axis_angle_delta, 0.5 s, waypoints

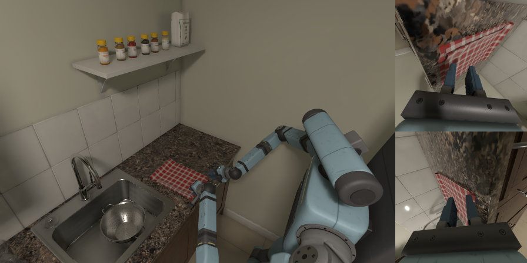R 602 -253 957, 85 3 -52, -52 -2 -85, 22. L 622 -68 972, 67 -29 -68, 72 3 69, 22. Camera 200 655 1921, 42 -72 -54, -84 -53 6

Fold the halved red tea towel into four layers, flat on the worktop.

right position: -3.5 -0.1 5.5; rotation: 0.22 0.74 -0.63 0.8; gripper: 4.0
left position: -4.8 2.8 5.2; rotation: 0.58 -0.81 0.09 0.4; gripper: 4.0
